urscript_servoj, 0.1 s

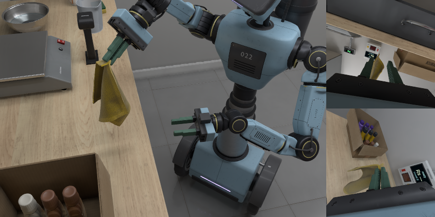R joints 136 30 -109 78 -102 68 -7, 626 -219 497, 86 -12 -50, 38 -50 78, 5. L joints 35 16 -48 113 -164 33 -153, 495 -79 193, 66 -75 0, 75 65 -9, 38. Torso joints 157. Camera 1127 262 981, -61 -38 -70, -54 84 1
servoj([2.3737, 0.5299, -1.9080, 1.3564, -1.7772, 1.1820, -0.1135]) # right
rq_move(244) # right
servoj([0.6100, 0.2780, -0.8378, 1.9696, -2.8568, 0.5704, -2.6744]) # left
rq_move(167) # left
set_torso([0.157])

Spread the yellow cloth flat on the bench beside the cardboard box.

servoj([2.3732, 0.5316, -1.9089, 1.3594, -1.7790, 1.1808, -0.1118]) # right
rq_move(246) # right
servoj([0.6534, 0.2367, -0.8086, 1.9169, -2.8697, 0.4417, -2.7300]) # left
set_torso([0.158])
